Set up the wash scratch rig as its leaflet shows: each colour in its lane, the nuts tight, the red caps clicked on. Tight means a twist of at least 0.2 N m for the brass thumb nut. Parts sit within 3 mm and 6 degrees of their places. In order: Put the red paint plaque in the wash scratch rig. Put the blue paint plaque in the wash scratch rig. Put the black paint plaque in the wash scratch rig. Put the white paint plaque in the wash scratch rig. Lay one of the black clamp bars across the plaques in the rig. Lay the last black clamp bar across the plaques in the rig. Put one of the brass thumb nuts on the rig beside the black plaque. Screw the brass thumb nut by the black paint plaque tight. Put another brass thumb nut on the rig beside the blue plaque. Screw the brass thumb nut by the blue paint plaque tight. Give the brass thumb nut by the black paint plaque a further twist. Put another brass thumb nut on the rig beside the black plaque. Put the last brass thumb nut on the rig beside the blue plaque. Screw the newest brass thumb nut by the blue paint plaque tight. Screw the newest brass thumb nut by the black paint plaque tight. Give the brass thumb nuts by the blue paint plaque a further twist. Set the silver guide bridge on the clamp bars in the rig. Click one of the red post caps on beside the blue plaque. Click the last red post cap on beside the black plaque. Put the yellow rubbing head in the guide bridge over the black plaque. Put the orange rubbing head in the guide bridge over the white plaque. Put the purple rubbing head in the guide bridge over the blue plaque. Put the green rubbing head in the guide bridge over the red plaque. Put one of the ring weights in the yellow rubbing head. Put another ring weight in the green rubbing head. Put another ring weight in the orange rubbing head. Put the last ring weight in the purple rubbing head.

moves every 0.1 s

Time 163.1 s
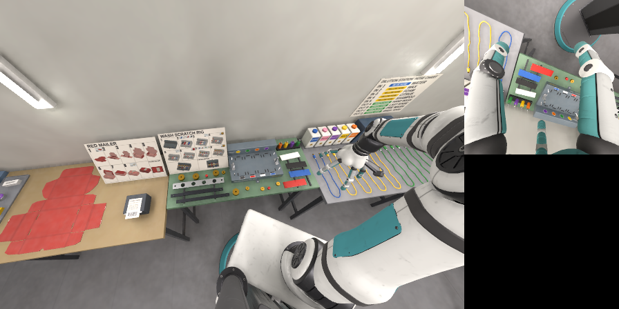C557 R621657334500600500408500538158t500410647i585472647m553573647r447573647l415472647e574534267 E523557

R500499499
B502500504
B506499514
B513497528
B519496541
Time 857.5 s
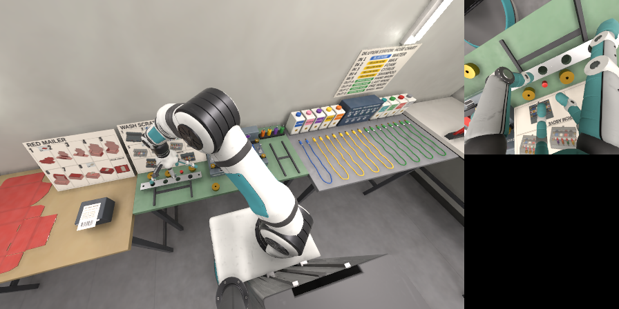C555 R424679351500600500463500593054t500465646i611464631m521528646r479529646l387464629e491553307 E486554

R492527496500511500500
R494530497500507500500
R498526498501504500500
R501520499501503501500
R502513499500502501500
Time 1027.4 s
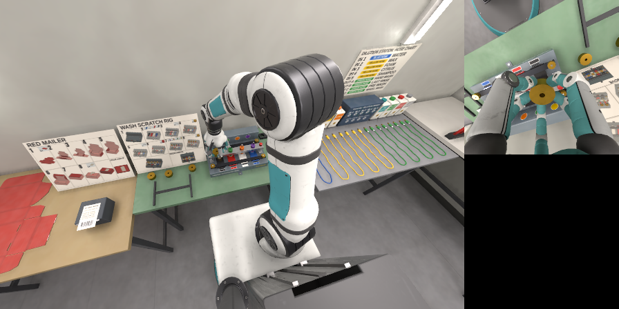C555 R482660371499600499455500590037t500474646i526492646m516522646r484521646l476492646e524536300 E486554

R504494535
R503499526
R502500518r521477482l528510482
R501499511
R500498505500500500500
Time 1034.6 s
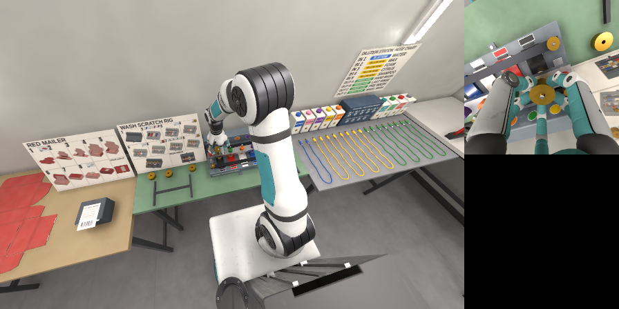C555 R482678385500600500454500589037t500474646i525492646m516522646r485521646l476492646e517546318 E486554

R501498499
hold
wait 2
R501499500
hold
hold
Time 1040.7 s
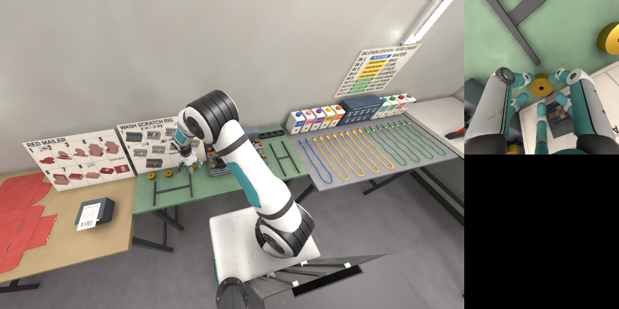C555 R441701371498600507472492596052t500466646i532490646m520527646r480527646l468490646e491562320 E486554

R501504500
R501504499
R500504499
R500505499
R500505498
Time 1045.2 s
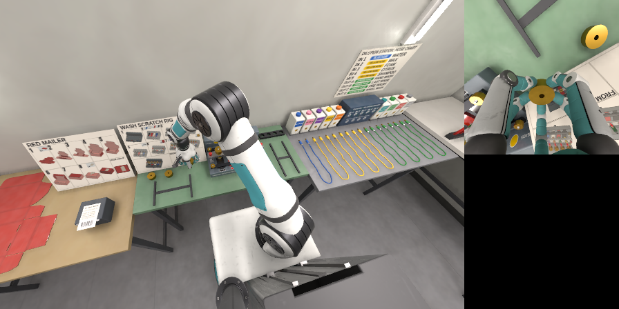C555 R441685371497600507472492596037t500473645i525492646m516521646r484521646l475492645e497553314 E486554

R516452503
R524458506500499500500
R531466509500497499500
R539477511500495499500
R544487512500495500500t500520490i470507482
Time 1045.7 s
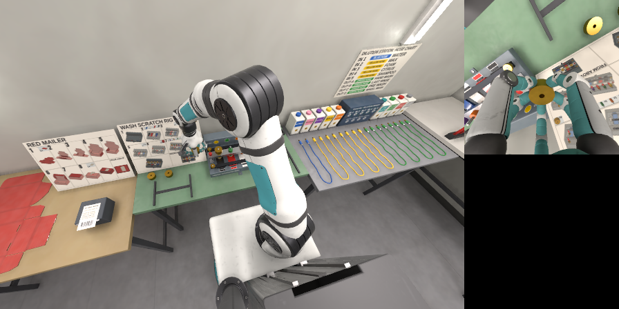C555 R455665375497600507468492594037t500473645i525492646m516521646r484521646l475492645e510543308 E486554

R547493512500495500500
R548495512500495500500
R547496513500495500500
R547496514500495500500
R546498514500495500500
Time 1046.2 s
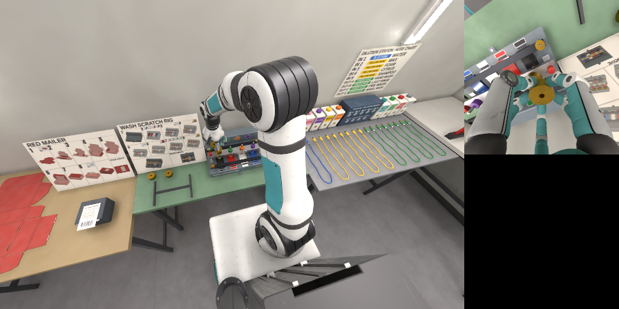C555 R480663383496600507459492591037t500473645i525492646m516521646r484521645l475492645e521539307 E486554

R543501513500495499500
R537505511
R530508508501499500500
R521507504
R513505502
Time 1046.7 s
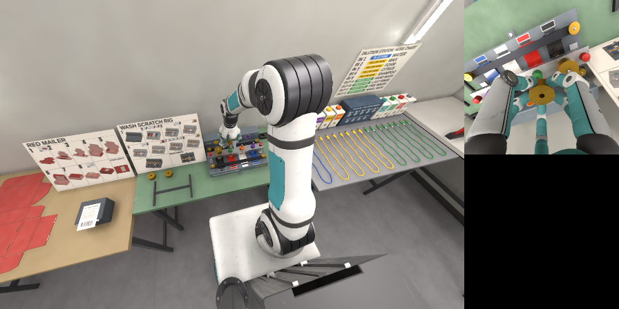C555 R497667388495600507454492589037t500473645i525492646m516521646r484521645l475492645e527539310 E486554

R506502501
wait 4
R502499499i470508481m480476482r520478483l528509483
hold
R501499499
hold
hold
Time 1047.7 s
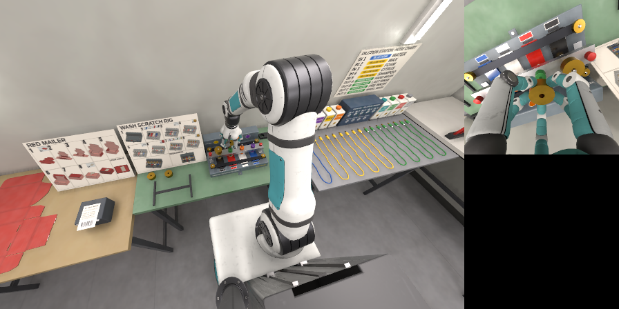C555 R499668389496600507454492589037t500473645i525492646m516521646r484521645l475492645e527539311 E486554

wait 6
R501499499
R501502498
R501504498
R501504499m479477482r521479483
R502504500
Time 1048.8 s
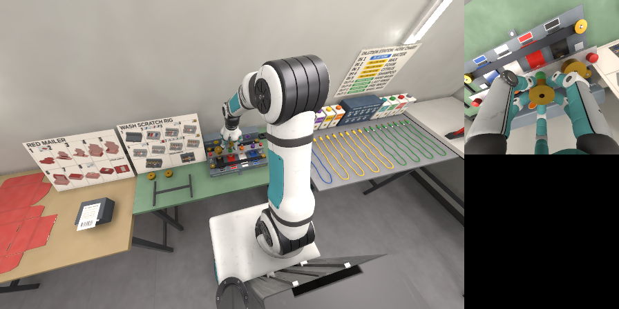C555 R499670389496600507454492589037t500473645i525492646m516521646r485521645l475492645e527540312 E486554

R502503500500500500500
R502502499
R501501498
R501502498
R501502499
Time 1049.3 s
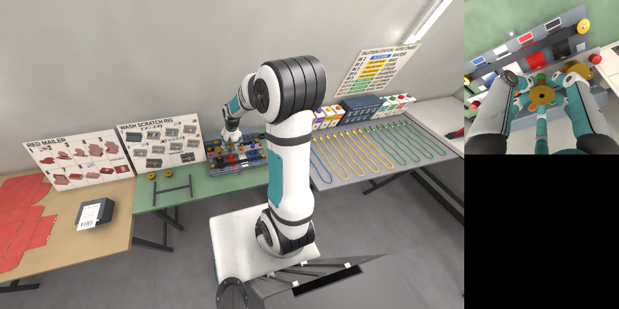C555 R499672389496600507454492589037t500473645i525492646m516521646r485521645l475492645e526541313 E486554

hold
R501501500
R501502499
R502502499
R502502499
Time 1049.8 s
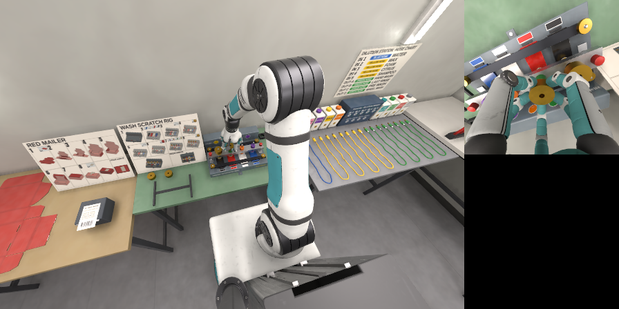C555 R499674389496600507454492589037t500473645i525492646m516521646r485521645l475492645e526541314 E486554

R501503500
R501503500
R501503499
R501504498
R501503499
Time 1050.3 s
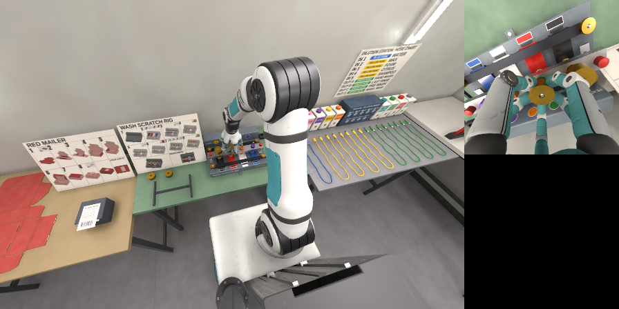C555 R499677388496600507454492589037t500473645i525492646m516521646r485521645l475492645e525542315 E486554

R501502500
R501502499
R501501499
R501500499
R501500500
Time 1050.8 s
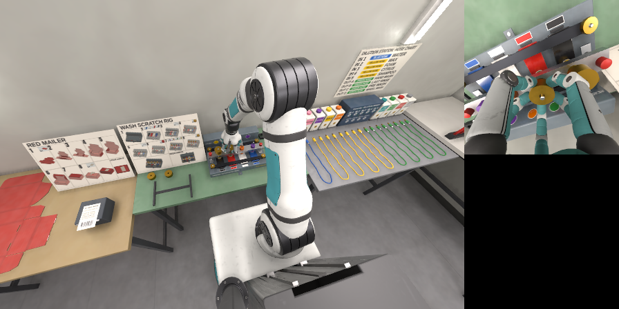C555 R499678389496600507454492589037t500473645i525492646m516521646r485521645l475492645e525543317 E486554

hold
R501501499
hold
R501498499
hold
hold
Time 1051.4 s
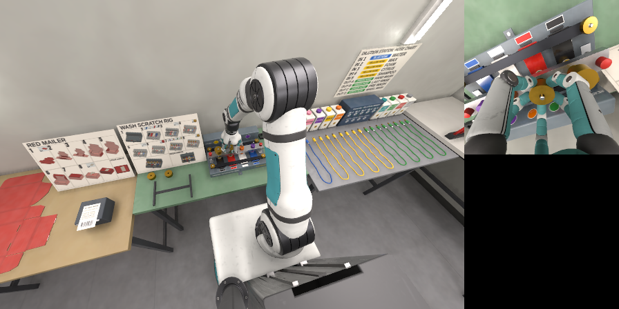C555 R499678389496600507454492589037t500473645i525492646m516521646r485521645l475492645e525543317 E486554

hold
hold
Rt501520489i470509480l528508483
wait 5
R502499499t500515492i476506486m483482487r516483488l522506488
Rt500505498i491502497m494494497r506494497l508502497
Rt500499500i500500501m500500501r500500501l500500501
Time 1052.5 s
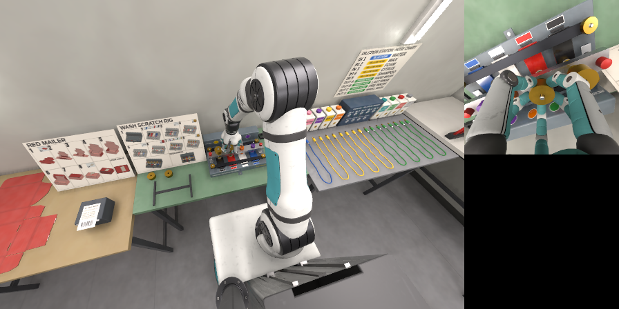C555 R499678389496600507454492589038t500473645i525492646m516521646r484522646l475492645e525543316 E486554

Ri501500500m500501500r500501500l499500500
Rm500500499
Rt500499500i500500499m500500499r500500499l500500499
R501500500t500497500i502499499m501501499r499502499l498499499
Rm501502499l497499499
Ri502499499
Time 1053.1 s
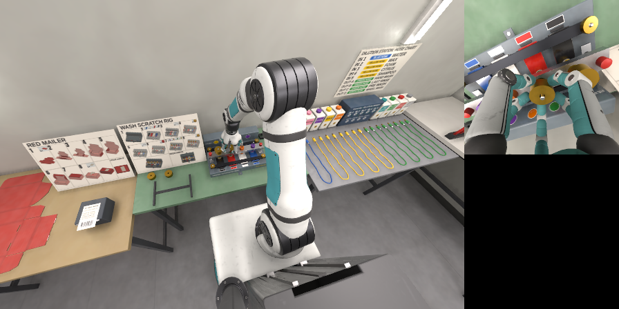C555 R499678389496600507454492589044t500469646i529491646m518524646r482524646l472491645e525543317 E486554

R501499499t500500499i501499500r499501500l498499500
Rt500499500i502499500m501502500r499502500l498499501
Rt500498501i502499501m501502501r499502501l498499501
Ri502499501m501502501r499502501
Rr499501501l498500501
hold
Ri501500500
hold
Rt500499500
hold
R501498499
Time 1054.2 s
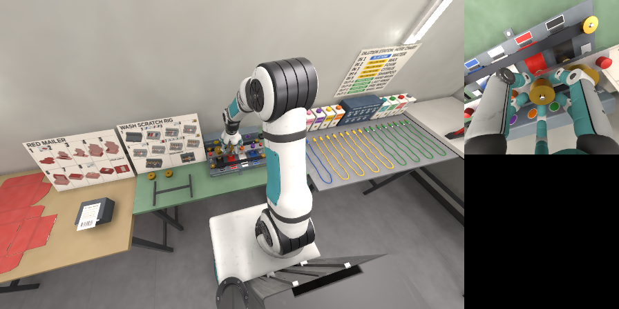C555 R499678389496600507454492589051t500466646i532490646m519527646r481527647l468490646e525543317 E486554

R501491499
R500483498
R495474497
R488471496
R475478493499501500500
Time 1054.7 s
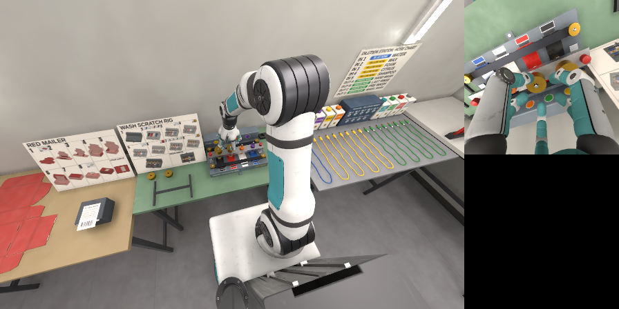C555 R495667388496600507455492589051t500466646i532490646m519527646r481527647l468490646e526540311 E486554

R464489489499503500500
R459496487499503499500
R458499487498503499500
R458501487498504500500
R458502487498504500500
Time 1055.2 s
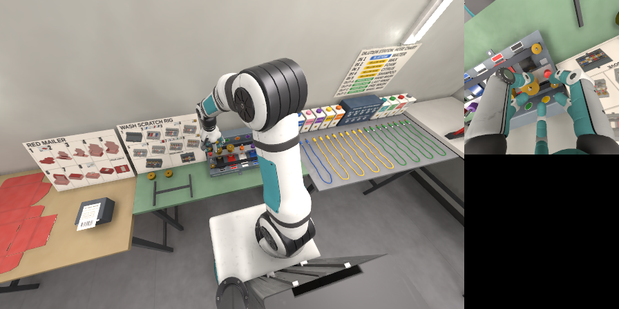C555 R472666381498600504461495592051t500466646i532490646m519527646r481527647l468490646e518541309 E486554

R458501487499503500500
R457501486499503500500
R458503485499503501500
R459506486499503501500
R461509486499503500500
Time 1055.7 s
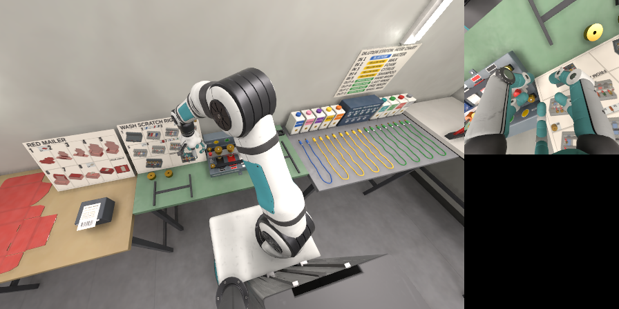C555 R448669373499600503466497594051t500466646i532490646m519527646r481527647l468490646e507545310 E486554

R461512486499502500500
R461513486499502501500
R461512485499502501500
R461513486499502500500
R460515488499502500500
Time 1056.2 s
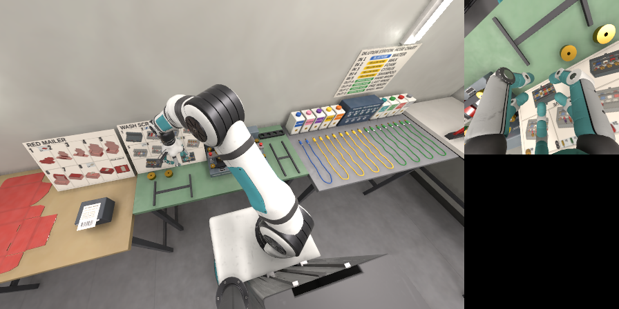C555 R429675366500600501470499595051t500466646i532490646m519527646r481527647l468490646e493554312 E486554

R460517489499503501500
R461520488
R468526490500501500500
R477531493500501500500
R487530496
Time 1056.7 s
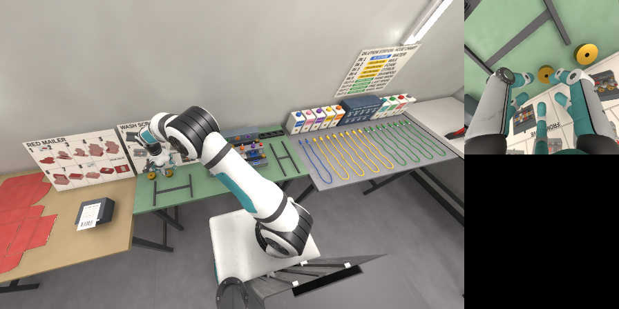C555 R409691361501600499473501596051t500466646i532490646m519527646r481527647l468490646e480569314 E486554

R494526498
R497518499
R498511500
R500505499
R501501499
